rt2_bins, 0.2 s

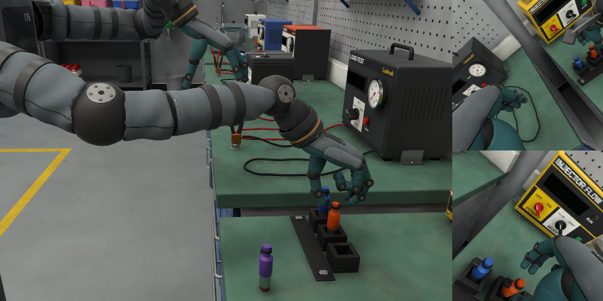R 670 -160 96, 9 0 -100, 100 0 9, 36, tips 15 21 124, 23 72 125, 7 72 125, -10 40 66, -22 39 59. L 466 69 249, 0 0 -100, -100 0 0, 96, tips 15 12 123, 21 -106 124, 4 -106 125, -13 -107 122, -28 -104 102. Camera 434 -775 426, 6 93 -36, 100 -6 1

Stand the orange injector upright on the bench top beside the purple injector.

0 127 128 109 128 128 128 167 128 130 128 128 126 128 128 126 128 128 128 128 128 128 128 128 128 128 128 128 128 0 128 128 128 128 128 128 128 128 128 128 128 128 128 128 128
